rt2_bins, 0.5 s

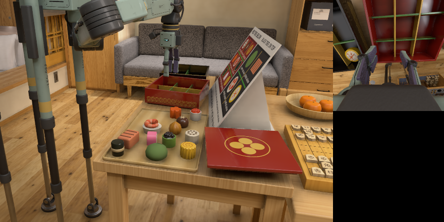R 533 47 854, 0 1 -100, -16 -99 -1, 60. Base. Camera 751 -1067 1133, -18 91 -37, 98 21 2

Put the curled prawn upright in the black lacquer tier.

0 134 45 126 128 129 107 121 128 128 128
